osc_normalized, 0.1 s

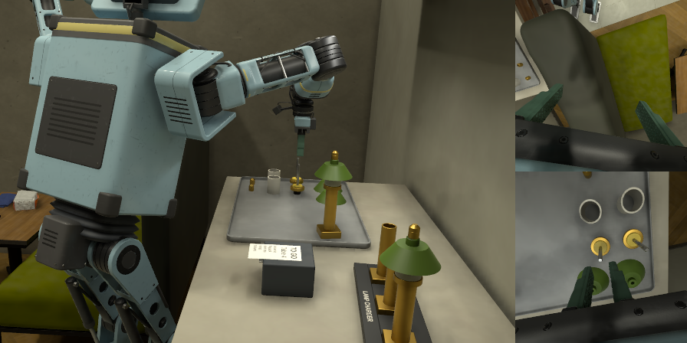R 534 -267 972, 0 0 -100, 87 50 0, 24. L 353 249 1213, 0 0 -100, 0 100 0, 110. Base. Camera -956 -1035 1382, 81 51 -28, 54 -84 4

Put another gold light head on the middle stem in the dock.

[-0.003, -0.005, -0.043, 0.000, 0.000, 0.000, 0.61, 0.000, 0.000, 0.000, 0.000, 0.000, 0.000, -1.00, 0.000, 0.000, 0.000]
